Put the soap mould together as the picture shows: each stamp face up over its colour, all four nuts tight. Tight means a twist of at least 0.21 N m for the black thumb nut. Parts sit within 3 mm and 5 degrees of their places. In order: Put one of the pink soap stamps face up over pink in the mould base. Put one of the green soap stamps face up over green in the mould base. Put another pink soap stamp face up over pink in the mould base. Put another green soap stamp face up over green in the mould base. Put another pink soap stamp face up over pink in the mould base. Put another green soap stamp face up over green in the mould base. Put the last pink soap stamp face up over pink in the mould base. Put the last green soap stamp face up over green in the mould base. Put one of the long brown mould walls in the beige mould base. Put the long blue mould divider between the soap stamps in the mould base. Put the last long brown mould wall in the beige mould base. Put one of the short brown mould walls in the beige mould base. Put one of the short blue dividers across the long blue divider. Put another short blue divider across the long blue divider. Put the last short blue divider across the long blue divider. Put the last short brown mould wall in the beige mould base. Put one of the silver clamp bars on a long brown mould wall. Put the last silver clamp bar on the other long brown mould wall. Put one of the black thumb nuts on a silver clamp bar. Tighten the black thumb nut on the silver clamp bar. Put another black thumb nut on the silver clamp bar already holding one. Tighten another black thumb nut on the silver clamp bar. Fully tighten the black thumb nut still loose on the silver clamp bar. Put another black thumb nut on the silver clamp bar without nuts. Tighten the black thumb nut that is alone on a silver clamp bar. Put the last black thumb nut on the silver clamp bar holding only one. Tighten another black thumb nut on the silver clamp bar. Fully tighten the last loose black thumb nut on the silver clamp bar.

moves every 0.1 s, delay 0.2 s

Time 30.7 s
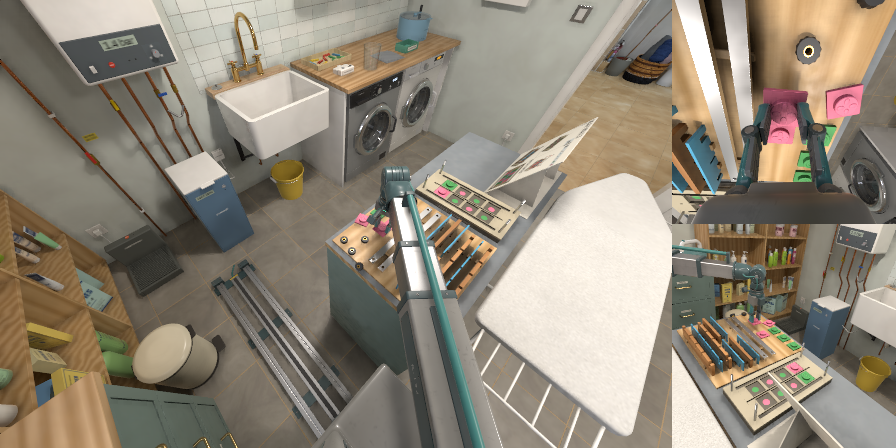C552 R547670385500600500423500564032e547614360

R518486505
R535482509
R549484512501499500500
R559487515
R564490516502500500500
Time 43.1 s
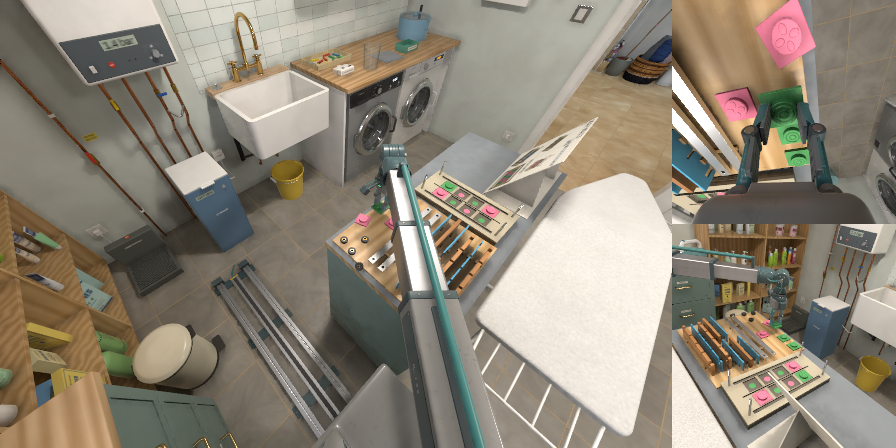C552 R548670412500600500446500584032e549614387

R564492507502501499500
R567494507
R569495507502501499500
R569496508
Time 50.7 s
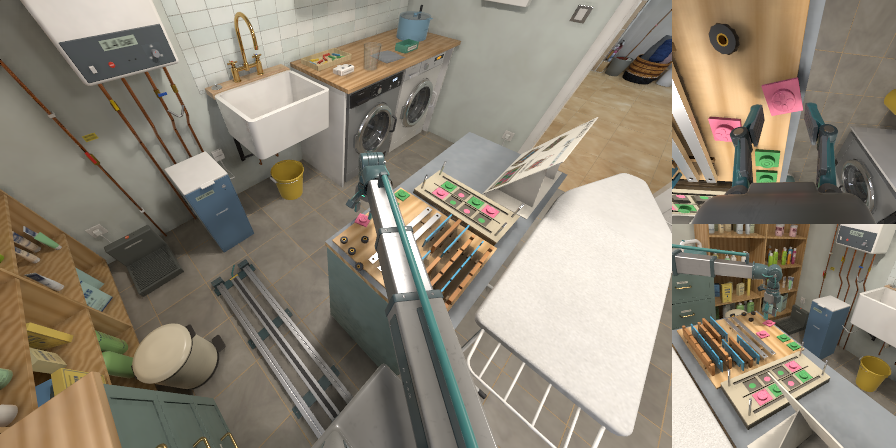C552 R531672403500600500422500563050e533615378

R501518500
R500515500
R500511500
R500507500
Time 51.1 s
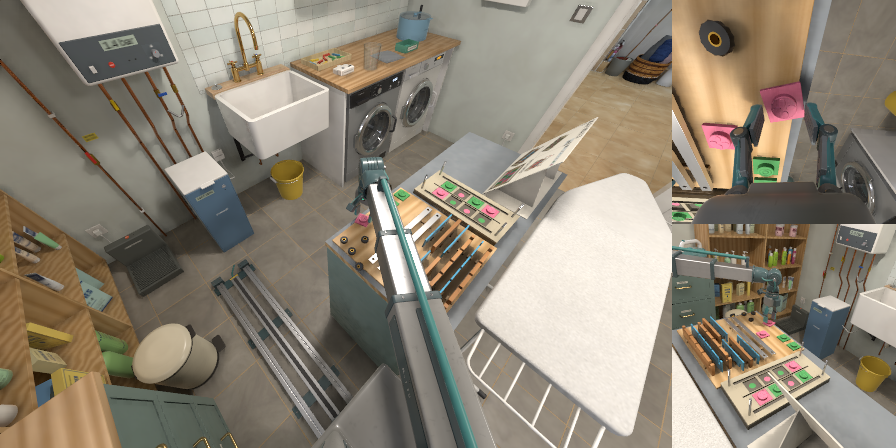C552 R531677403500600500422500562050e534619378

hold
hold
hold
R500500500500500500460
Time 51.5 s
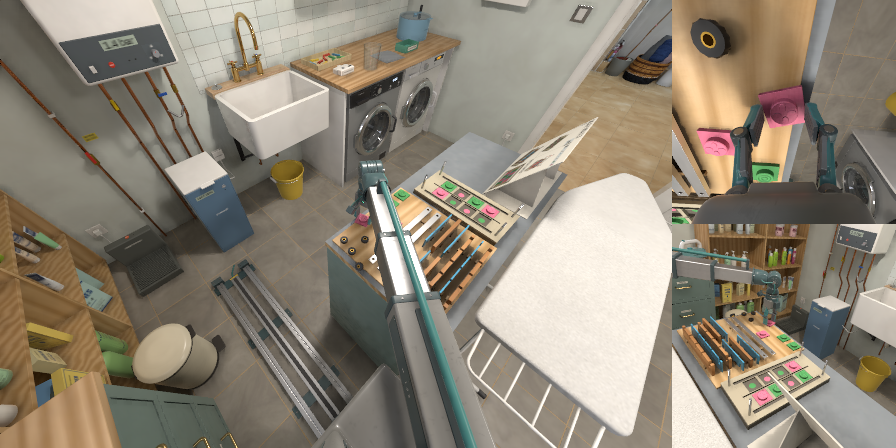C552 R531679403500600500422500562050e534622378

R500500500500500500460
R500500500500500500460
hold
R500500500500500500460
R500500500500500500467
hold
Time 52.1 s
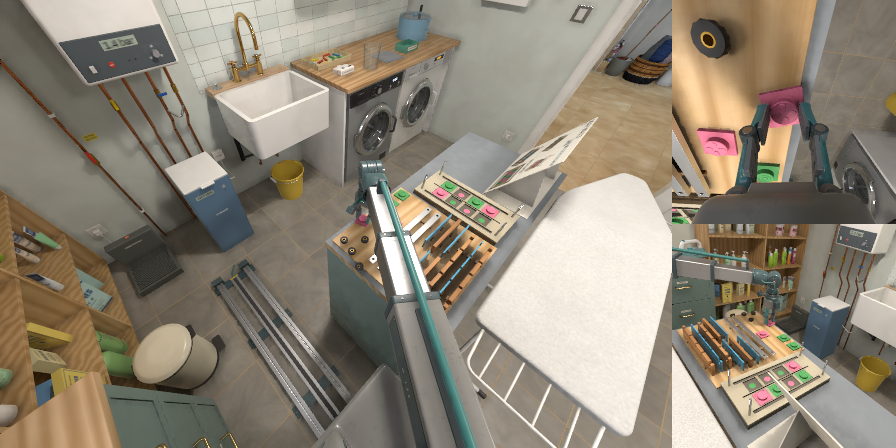C552 R531679403500600500422500562033e534622378

hold
hold
R500499500
R500497500
R500493500
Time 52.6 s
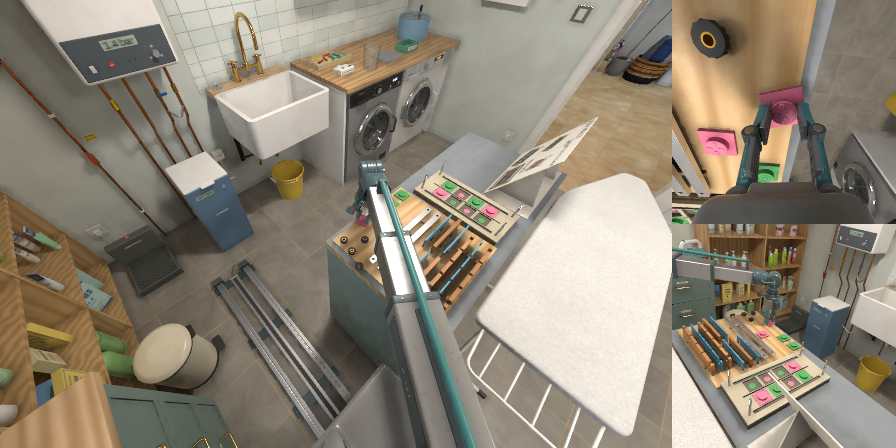C552 R531679403500600500422500562032e534622378

R500488500
R500480500
R500475500
R500480500
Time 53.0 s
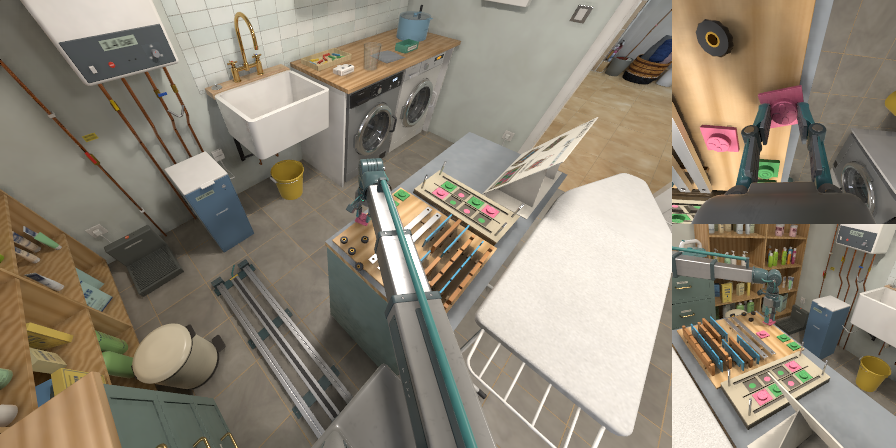C552 R531677403500600500422500562032e534620378

hold
hold
hold
R510496503500501500500
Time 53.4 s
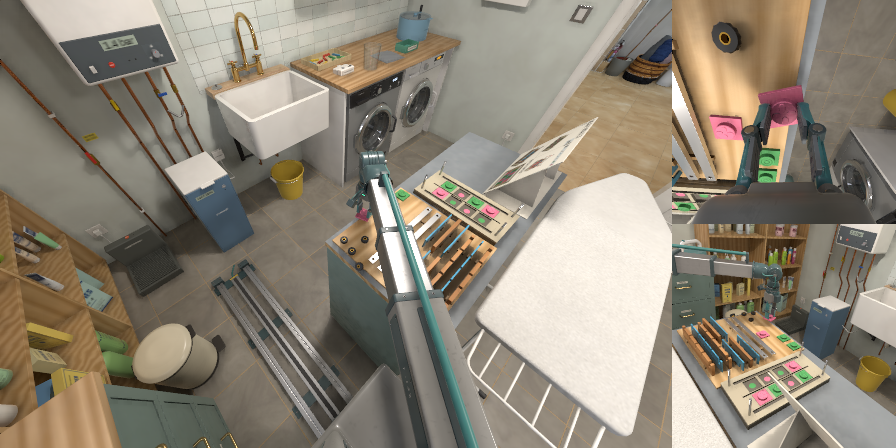C552 R531671403500600500422500562032e534614378

R523492507500502500500
R540490512501504500500
R552491515501505500500
R561493518502506499500
R564494519502506499500
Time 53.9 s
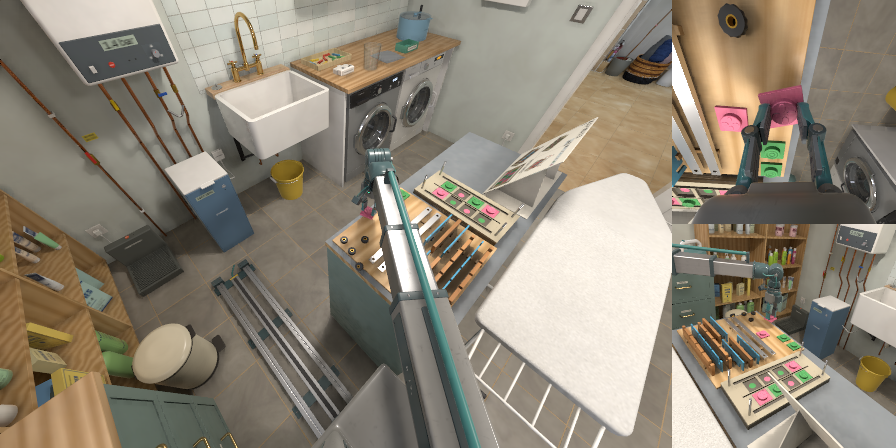C552 R537669405499600500423499564032e539612380

R565495520502506500500
R565495520501506500500
R566496520501507500500
R566497520501507499500
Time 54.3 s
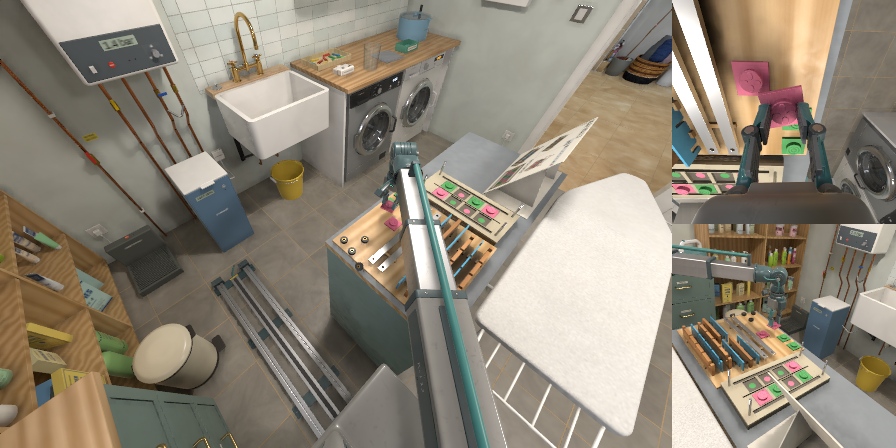C552 R556667410500600502427498568032e558610385

R566498519502506500500
R566499519502506500500
R566499519502506500500
R565500520502507500500
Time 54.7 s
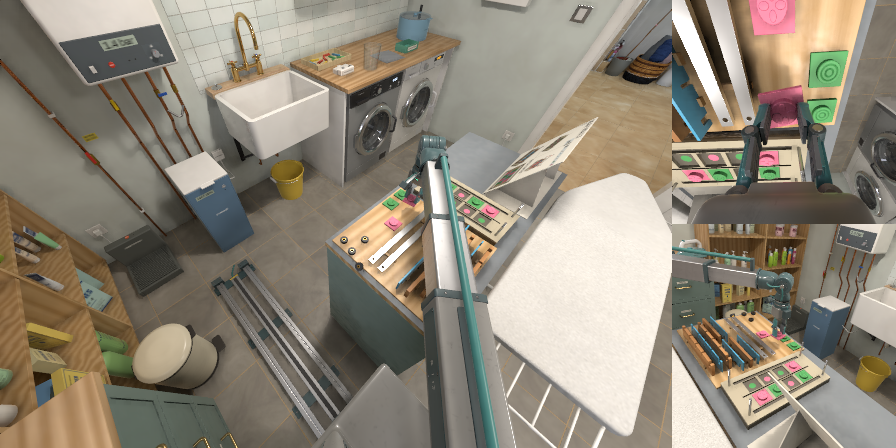C552 R581665418500600504433497575032e578609391

R565501520502506500500
R565502520502506500500
R566503519501506500500
R565504519501506500500
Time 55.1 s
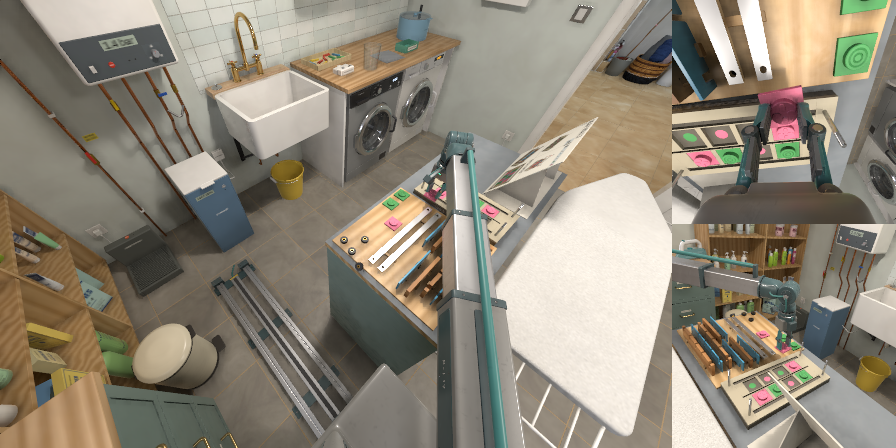C552 R604665425499600506439495579032e598609397

R560507518501506500500
R553509516502505500500
R541512512501504500500
R529513508501503499500
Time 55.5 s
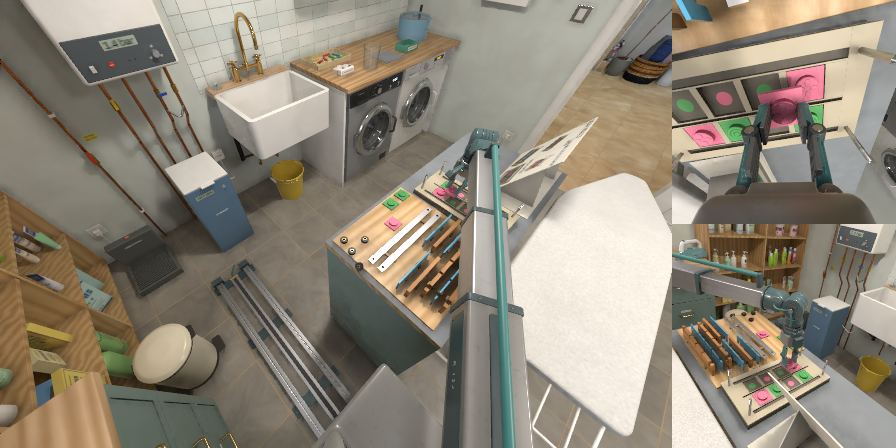C552 R624666430499600507444494583032e618611404

R516510505
hold
hold
hold
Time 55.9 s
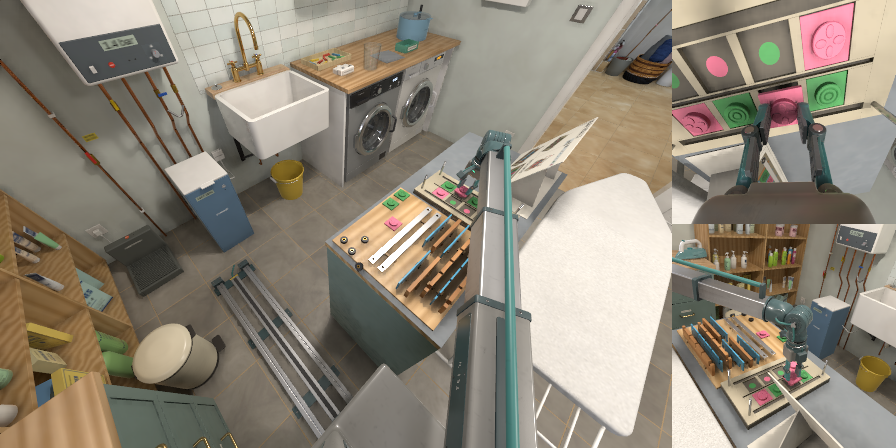C552 R638671435500600508448493585032e629614407

R499503500
R499507500
R499508500
R500507500
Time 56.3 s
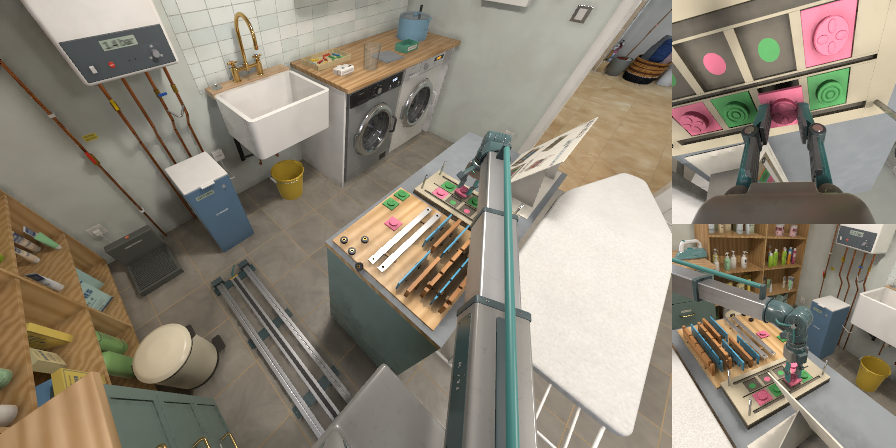C552 R639671435500600509449493585032e629615407

R500504499
R500503497
R500502496499500501500
R500503497498500501500
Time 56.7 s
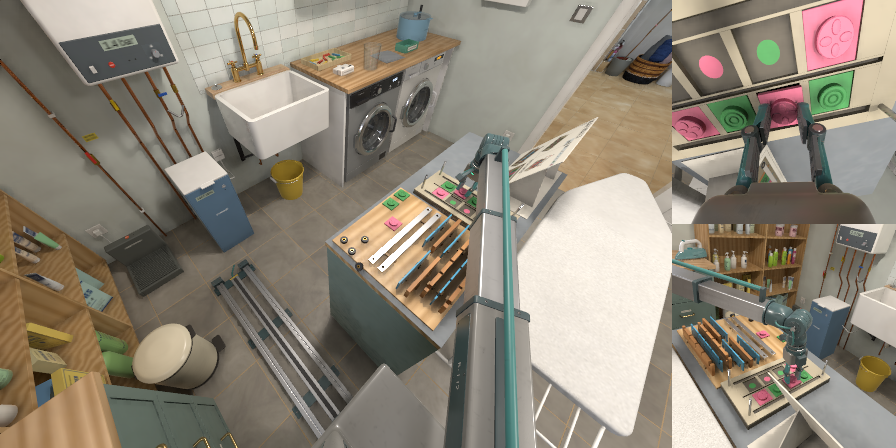C552 R639674435500600509449493585032e629617407

R500504499496500501500
R499505500494500500500
R499506501493501500500
R499505501494501500500
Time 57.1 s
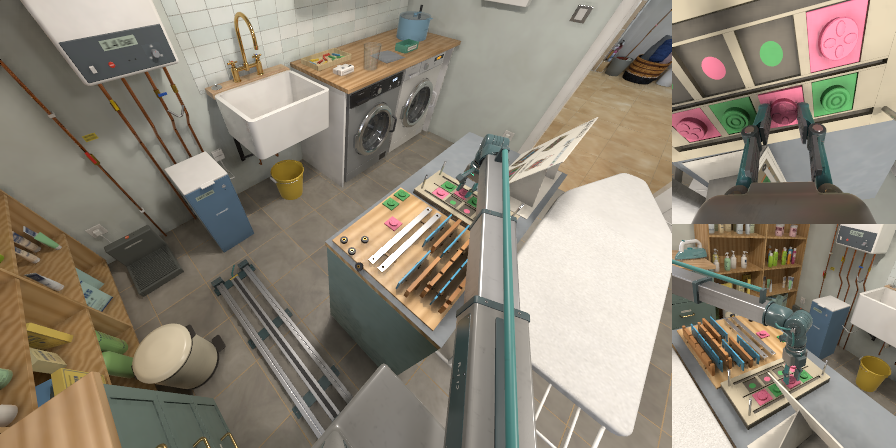C552 R639675434500600506448495585032e629618407

R499504501
hold
hold
R499501500500500500518
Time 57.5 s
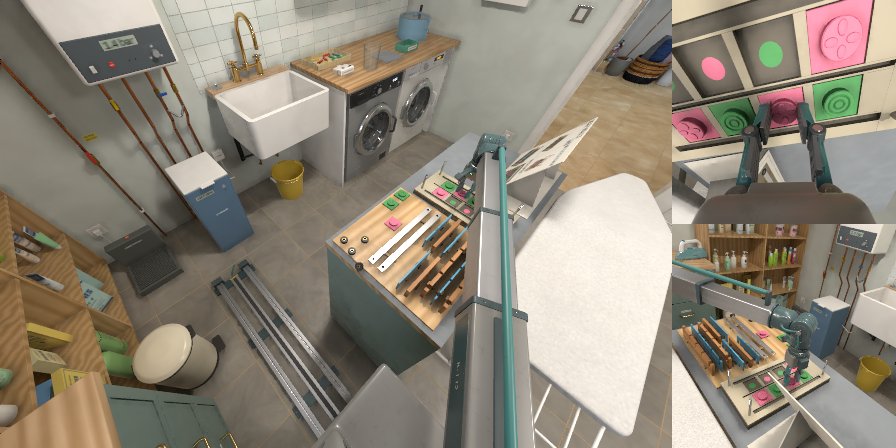C552 R639676435500600500449500586032e629619411

hold
hold
hold
hold
hold
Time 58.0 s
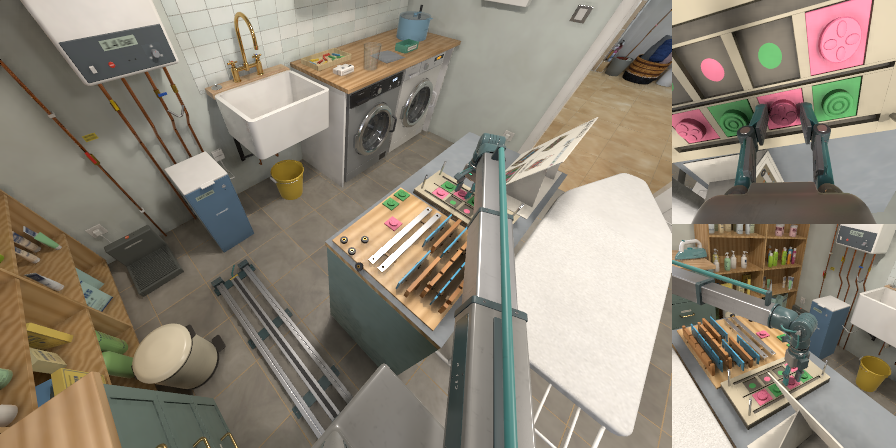C552 R638676435500600500449500586045e629619411

R499494500
R497484500
R487474500
R473467501500499500500
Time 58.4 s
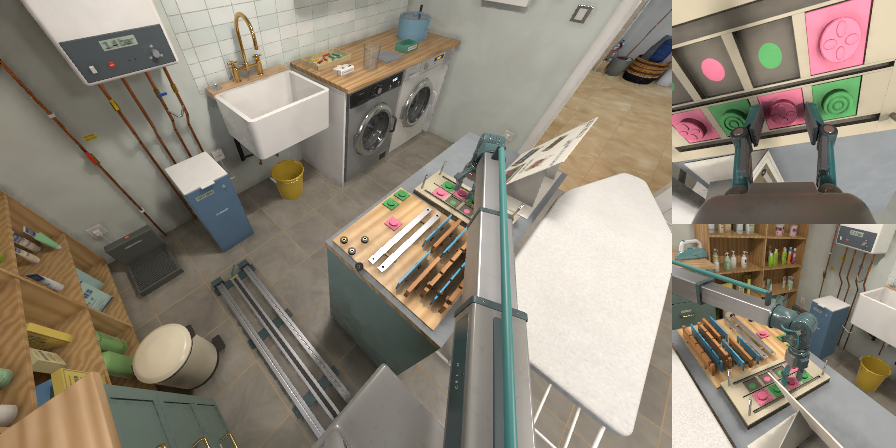C552 R638675435500600500449500586050e629619411

R458464501
R449464502
R444467502500499500500
R442471502
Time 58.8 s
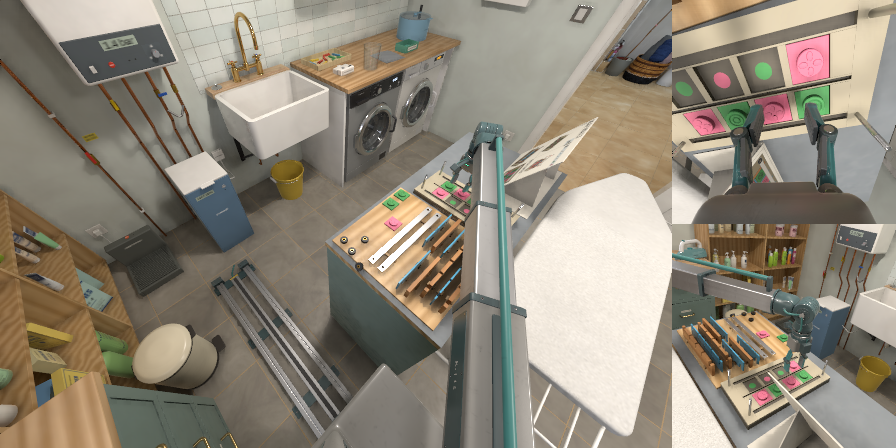C552 R629664435500600500448500586050e622610411

R440475502
R439479501500499501500
R438485502500498501500
R436493502
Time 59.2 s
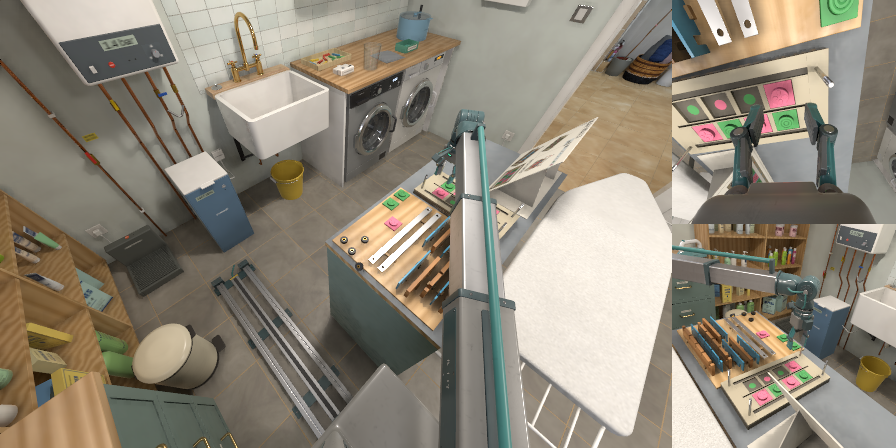C552 R608654436500600500448500585050e604600412

R439507502
R444522502500499500500
R455535501
R468543501
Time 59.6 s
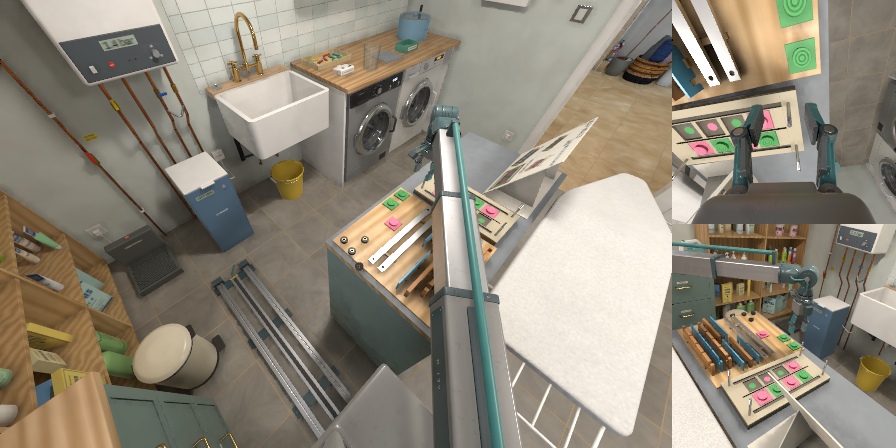C552 R587653436500600500446500584050e585597412

R482542500
R491537500
R497526500
R499514500
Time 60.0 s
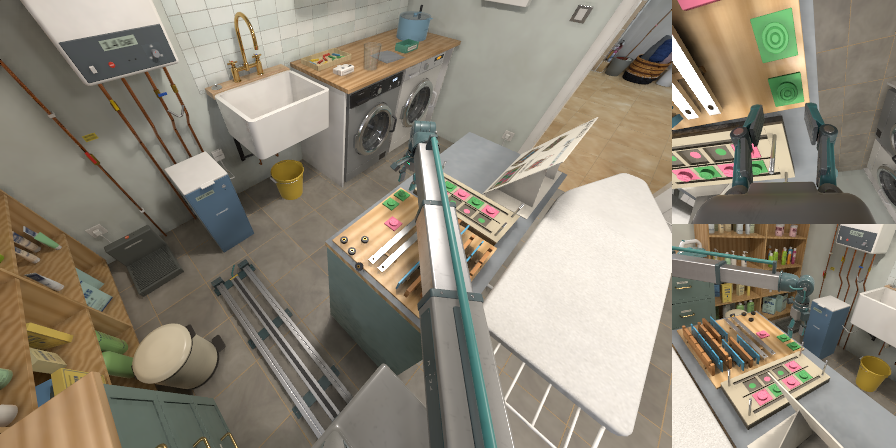C552 R576667437500600500445500584050e574609412

hold
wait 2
R500502502500499500500
R500505504
R500509504
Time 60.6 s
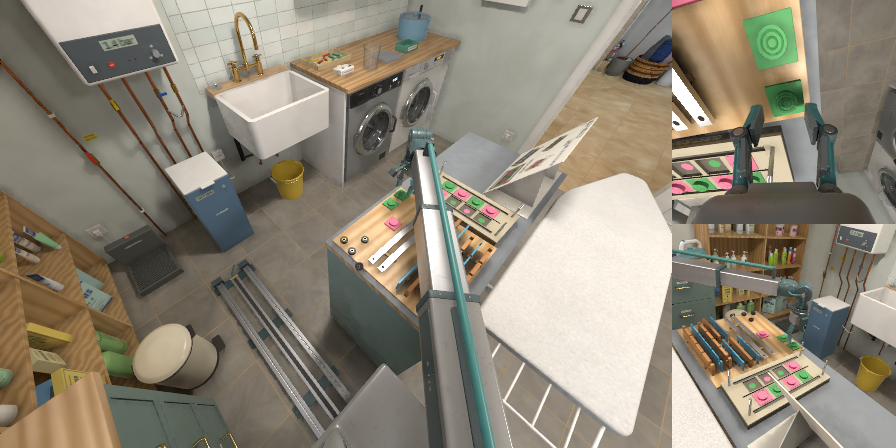C552 R576672437499600500446500584050e573615412

R500512502
R500514500
R500514500
R500513500
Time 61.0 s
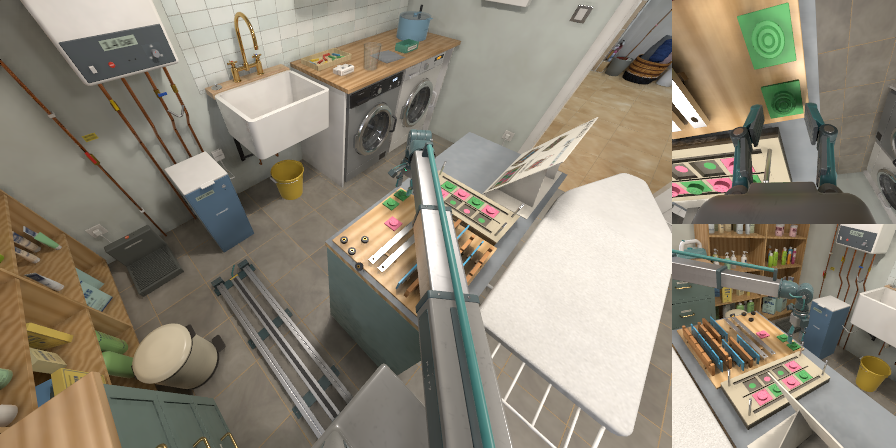C552 R576674438499600500445500583050e573617413

R500509500
R500505500
hold
hold
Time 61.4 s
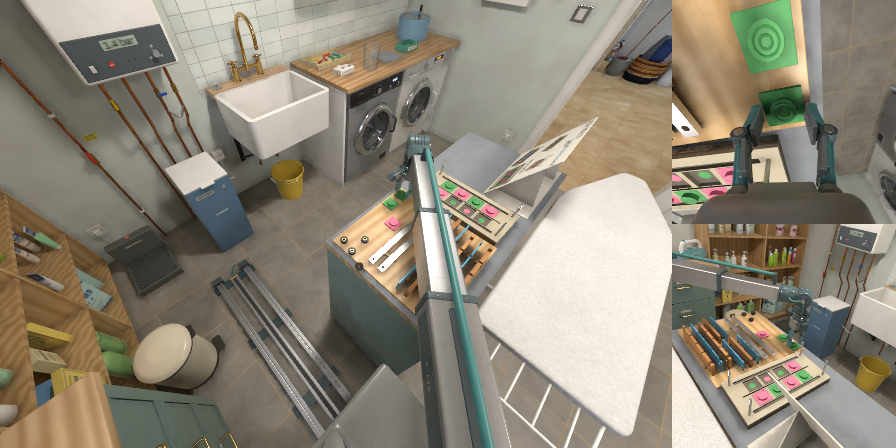C552 R576679438499600500445500583050e573621413

hold
R500500500500500499460
R500500500500500499460
R500500500500500500460
hold
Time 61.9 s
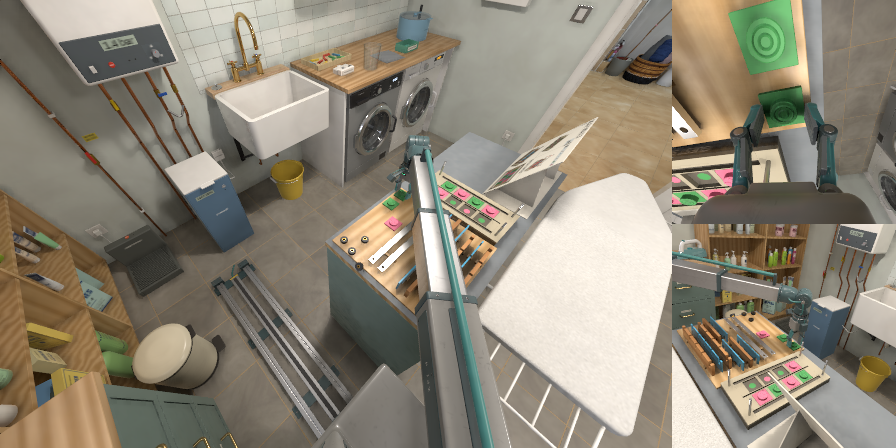C552 R576679438500600500445500583050e573622413

R500500500500500500460
R500500500500500500467
hold
hold
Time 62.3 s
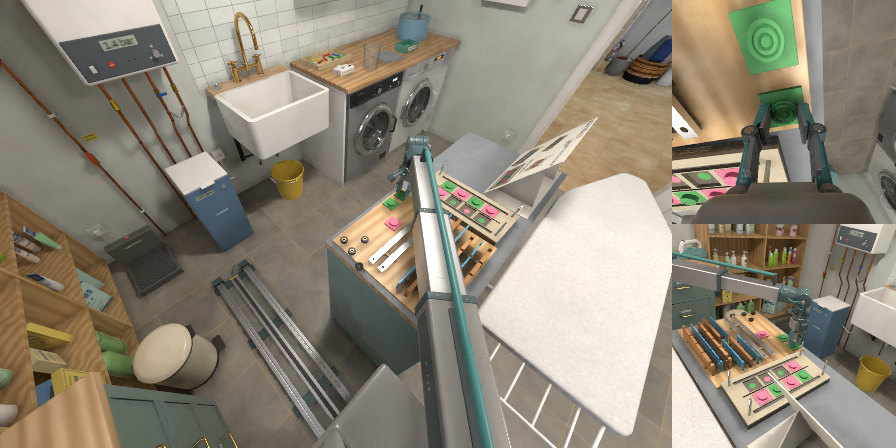C552 R576679438500600500445500583032e573622413

hold
R500498500
R500495500
R500490500
R500484500
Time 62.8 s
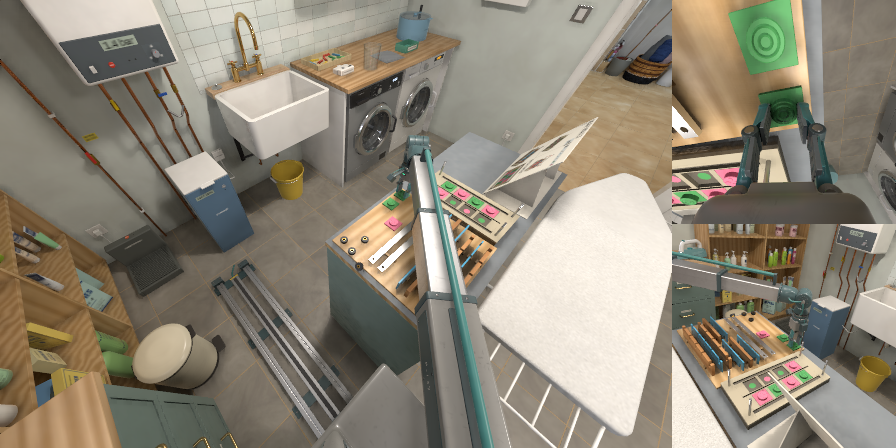C552 R576679438500600500445500583032e573622413

R500477500
R500477500
hold
R500494500
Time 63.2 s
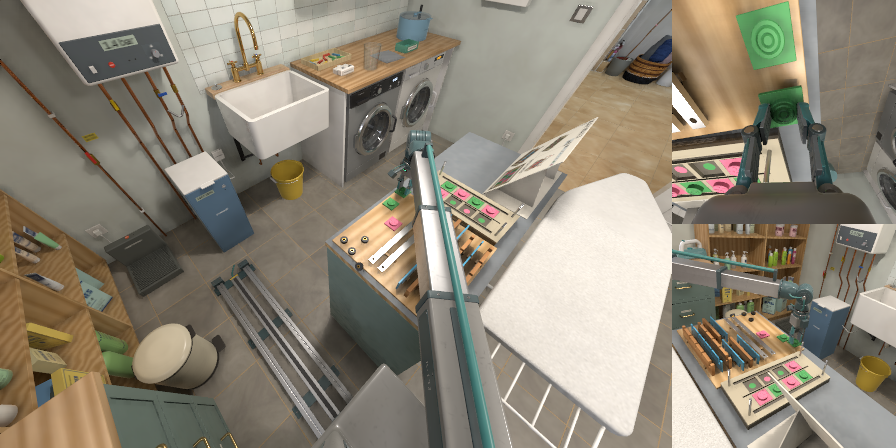C552 R576673438500600500445500583032e573617413

hold
hold
R509495495
R519492490
R534489483501501500500
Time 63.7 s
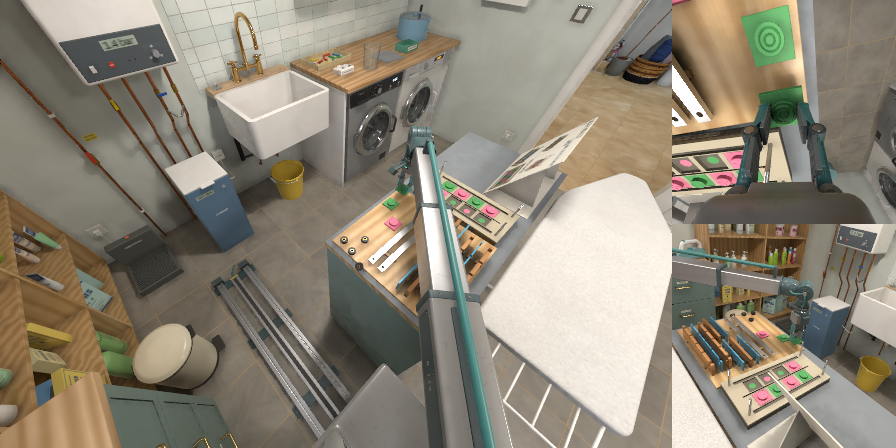C552 R576670438500600500445500583032e573614413

R544490477
R551492473502501500500
R555494471
R556495471502501500500
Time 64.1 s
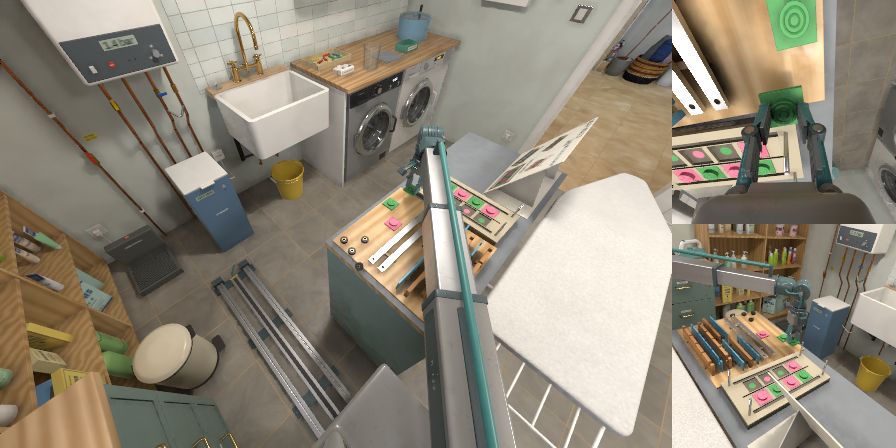C552 R583668434500600501445499584032e581611408

R556496471
R556497471502501499500
R557498471
R557499471502501499500
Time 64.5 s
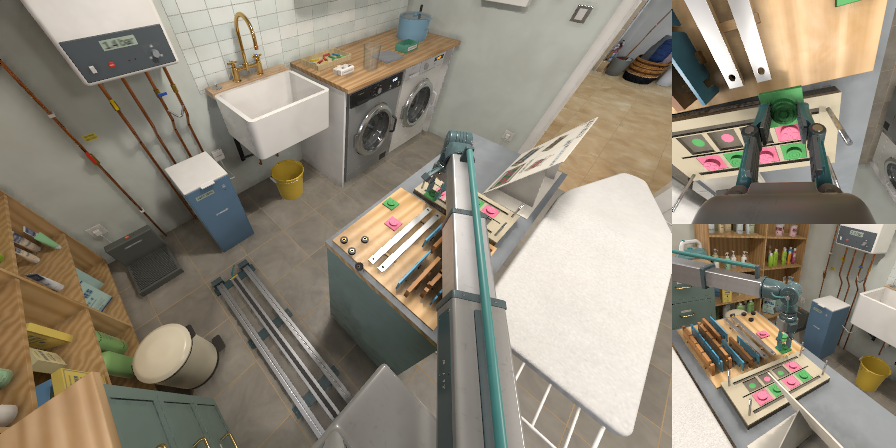C552 R604665423499600503446497584032e598610397

R557500471502500500500
R556502470502501500500
R555504471502501500500
R551507473
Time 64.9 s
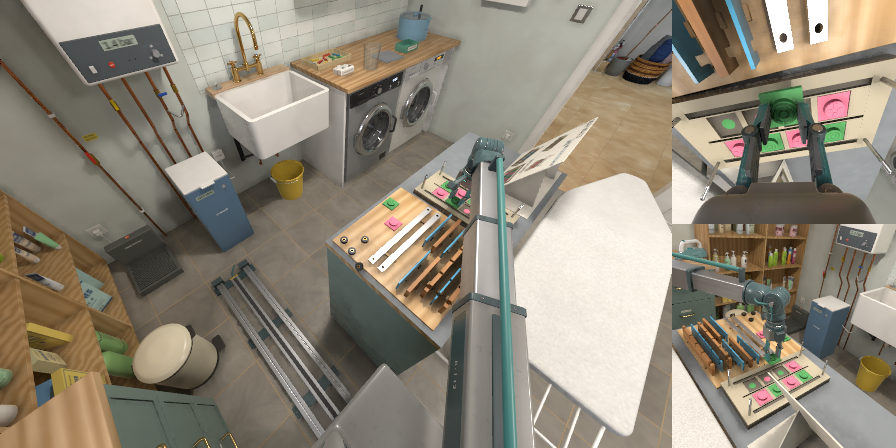C552 R624665413500600506447495585032e615609386

R545510477501500500500
R533513483501500500500
R522514488
R511510494
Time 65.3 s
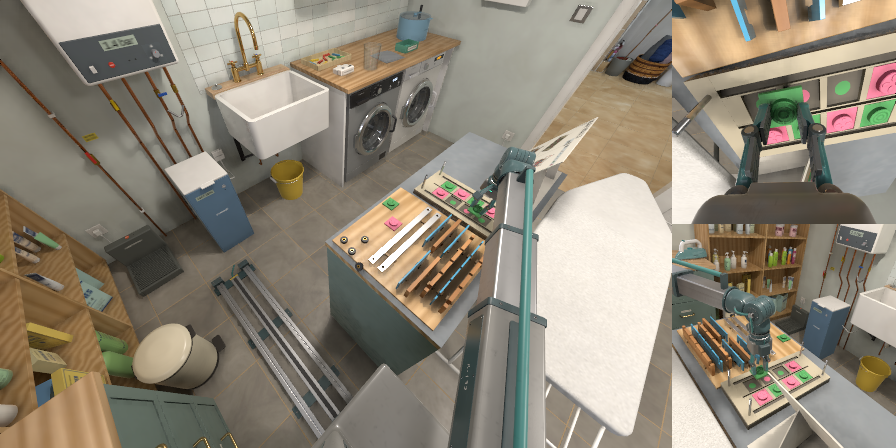C552 R642667403500600508447493585032e631611377

R505505497
hold
hold
hold
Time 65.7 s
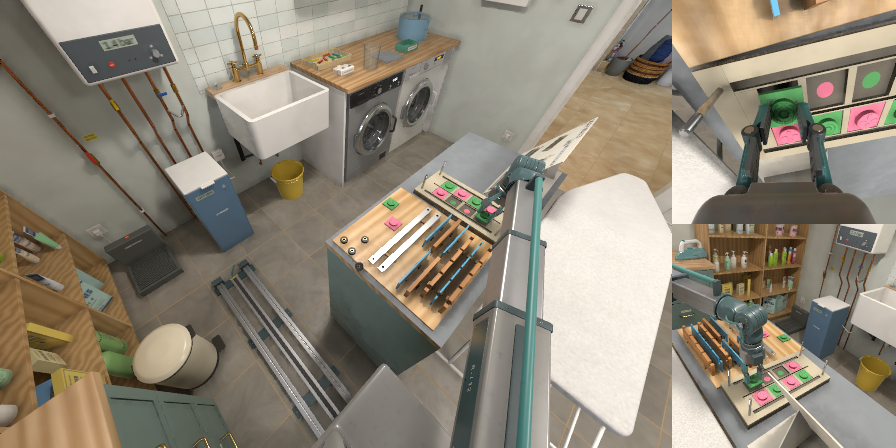C552 R647671400499600508447493585032e636614374

R501504500501500499500
R501507501
R501509500501501499500
R500507500
R499505498
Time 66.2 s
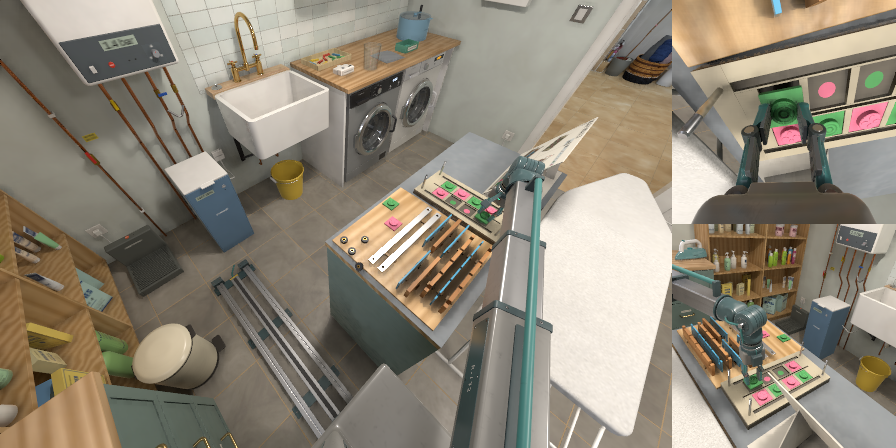C552 R648672400500600509447493585032e635615373

R499503497
R500502496499500500500
R500502497497500500500
R500503499496500500500
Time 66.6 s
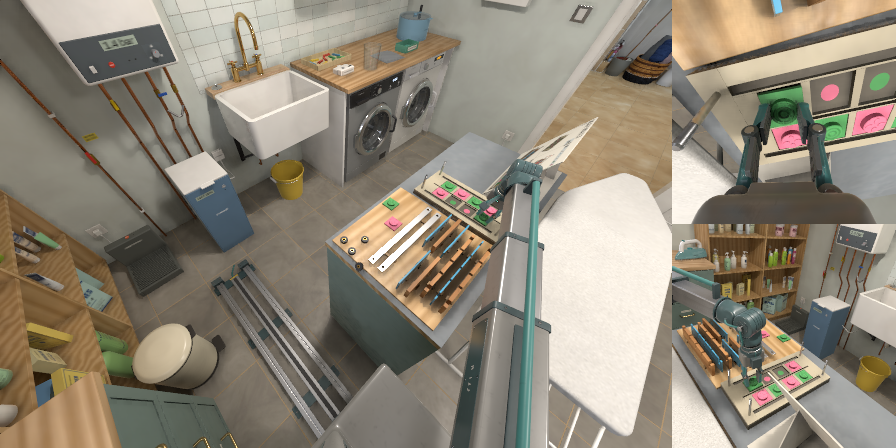C552 R648674400501600509448493585032e635617373

R500505500494500500500
R500506501494500501500
R500506501494500501500
hold
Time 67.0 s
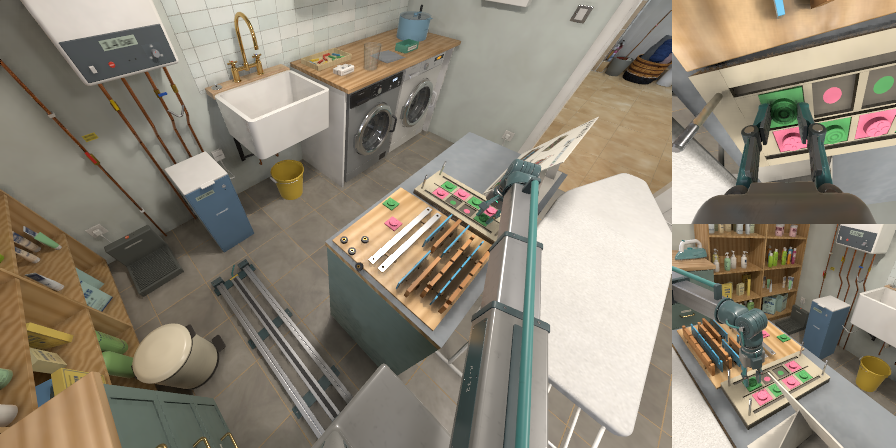C552 R648675400501600506448496585032e635618374

hold
hold
R500502500500500500518
hold
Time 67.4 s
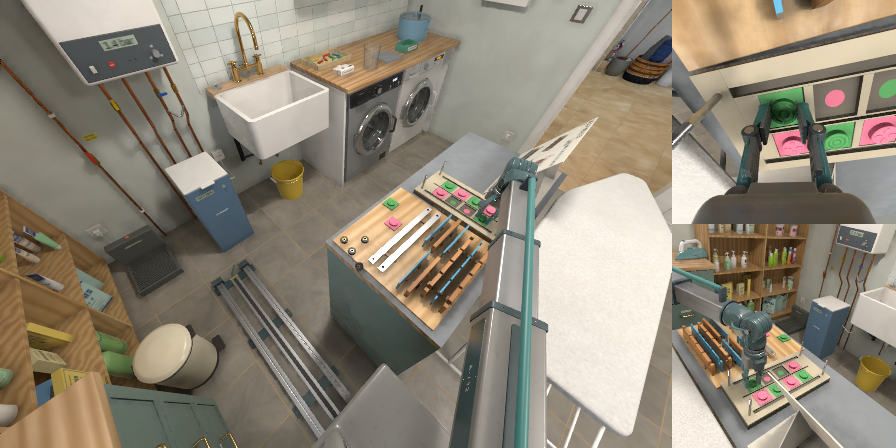C552 R648676400500600500448500585032e636619378

hold
hold
R500498501
R499489500
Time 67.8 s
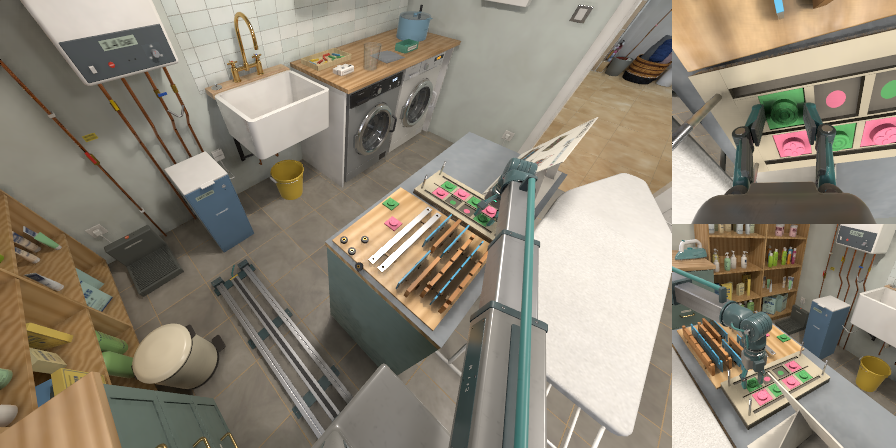C552 R648676400500600500448500585047e636619378

R494479500
R479473499
R462474499
R447480499
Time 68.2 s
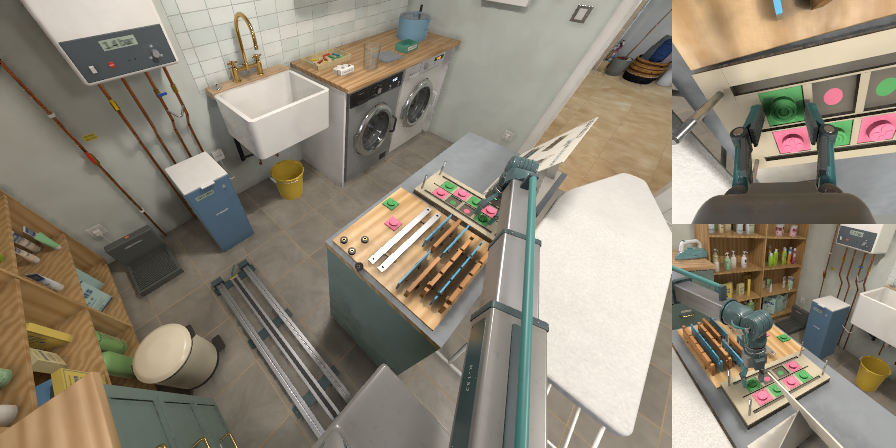C552 R647673400500600500448500585050e635616378

R440485499
R437491499500499500500
R436493499
R436496498
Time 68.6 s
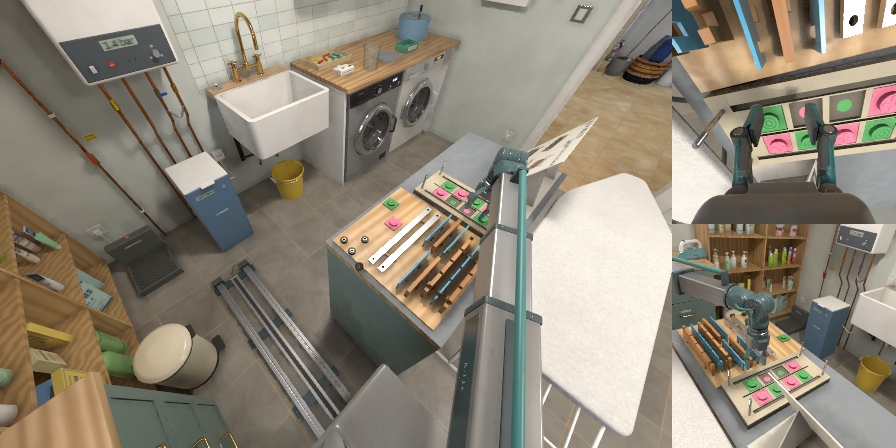C552 R632666400500600500448500585050e621610377

R436497498
R436500498500499501500
R436501499
R435503499
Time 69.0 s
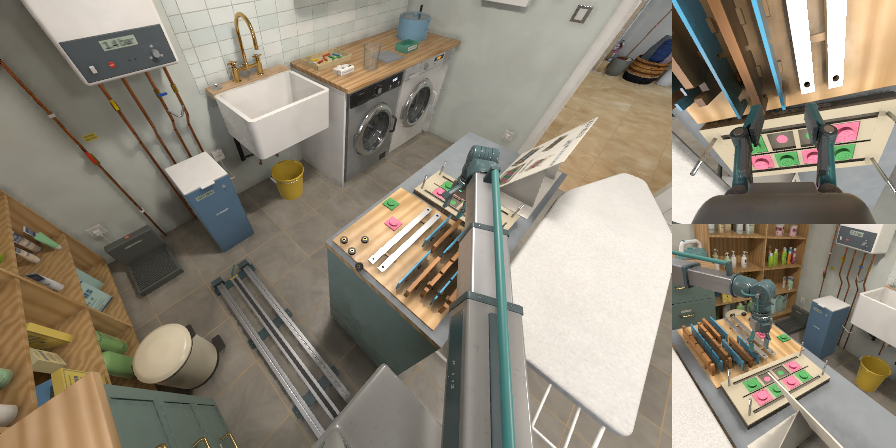C552 R610664399501600500447500585050e602608375

R436504499
R436506498
R438507498500499500500
R443510498
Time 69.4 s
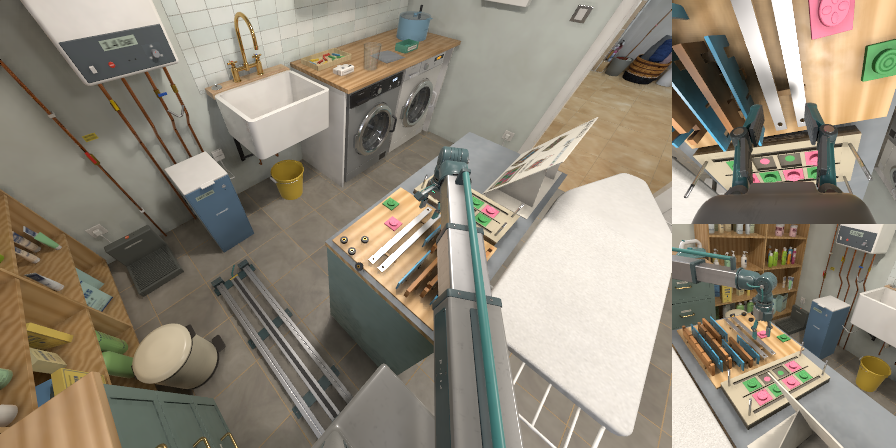C552 R587665399500600500446500584050e582609374

R450512499
R462514499
R474515500
R487511499
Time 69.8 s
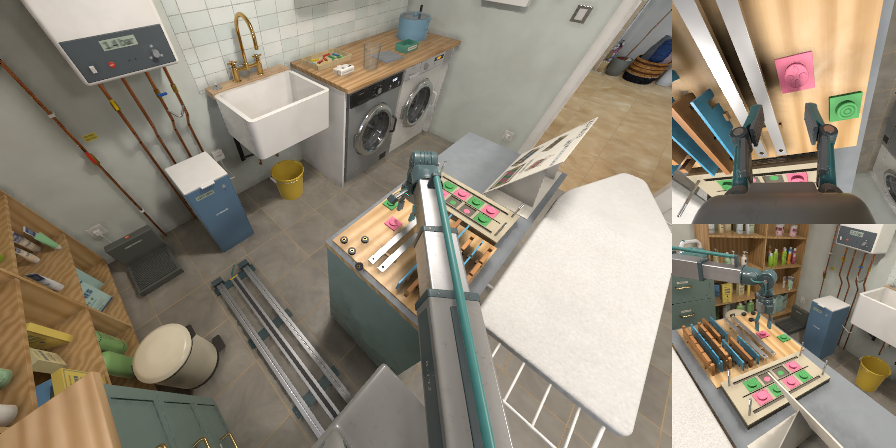C552 R569667398501600500446500584050e565612373

R494506500
R499501500500500501500
hold
hold
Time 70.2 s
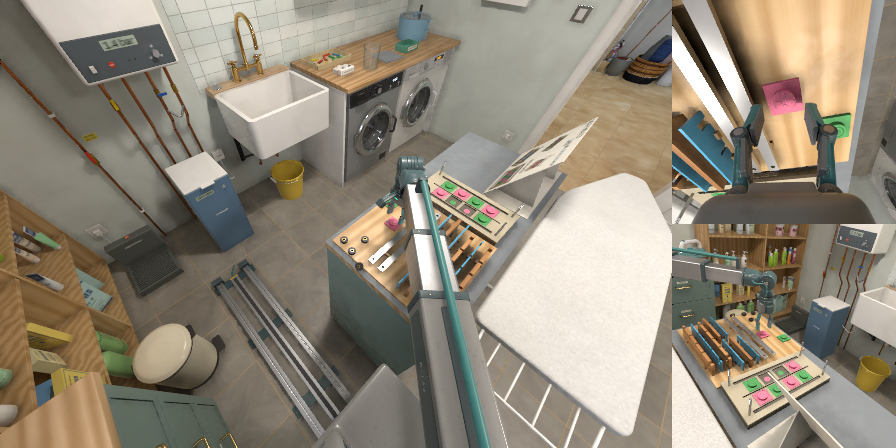C552 R560672398500600500446500584050e559615373

R501507500
R501514500499499500500
R501519500
R500517501
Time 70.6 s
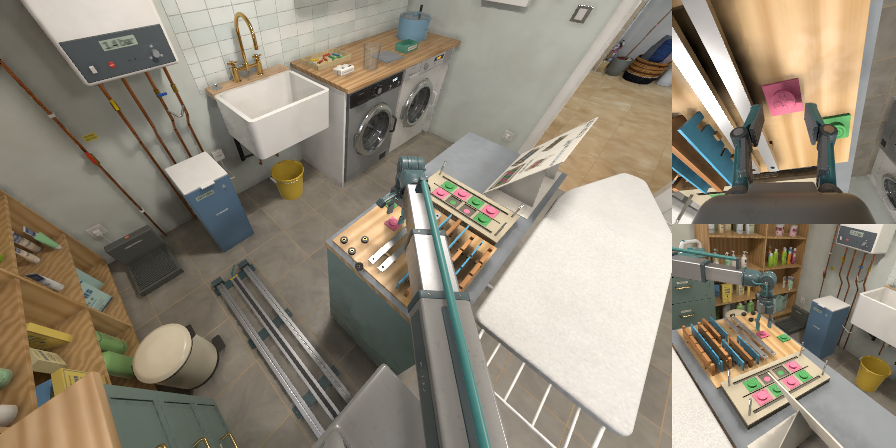C552 R560672398500600500446500584050e559615373

R500513500
R500509500
hold
hold
